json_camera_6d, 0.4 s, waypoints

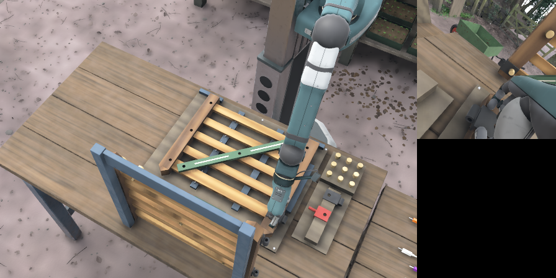R 225 248 1435, 11 57 81, -51 73 -45, 22, tips 16 22 107, 17 72 108, 6 45 63. Base. Camera 1397, 0 -53 -85
{"arm": {"position": [0.225, 0.248, 1.435], "rotation": [0.854, 0.362, -0.374, -0.508, 0.734, -0.451], "gripper": 0.022, "thumb": [0.016, 0.022, 0.107], "index": [0.017, 0.072, 0.108], "middle": [0.006, 0.045, 0.063]}, "base": [0.000, 0.000, 0.000]}

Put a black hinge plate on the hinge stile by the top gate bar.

{"arm": {"position": [0.225, 0.248, 1.435], "rotation": [0.855, 0.360, -0.374, -0.507, 0.735, -0.451], "gripper": 0.025, "thumb": [0.016, 0.019, 0.107], "index": [0.017, 0.075, 0.108], "middle": [0.006, 0.045, 0.063]}, "base": [0.000, 0.000, 0.000]}
